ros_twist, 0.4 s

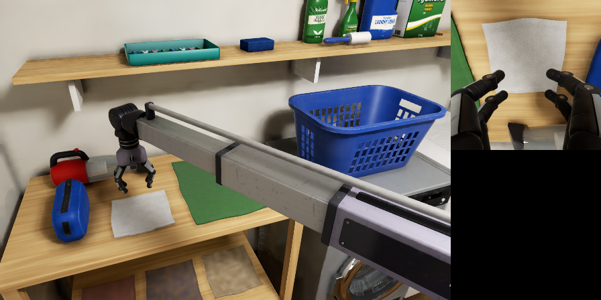R 903 502 123, 0 0 -100, -2 100 0, 61, tips 18 -39 147, 18 38 147, -18 38 147, -18 -38 147. Camera 4 501 734, 82 -29 -49, -33 -94 0

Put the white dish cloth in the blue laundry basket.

twist: {linear: {x: 0.000, y: 0.000, z: -0.027}, angular: {x: 0.00, y: 0.00, z: 0.00}}
gripper: {position: 0.061}
thumb: {thumb_x: 0.000, thumb_y: 0.000, thumb_z: 0.000}
index: {index_x: 0.000, index_y: 0.000, index_z: 0.000}
middle: {middle_x: 0.000, middle_y: 0.000, middle_z: 0.000}
ring: {ring_x: 0.000, ring_y: 0.000, ring_z: 0.000}
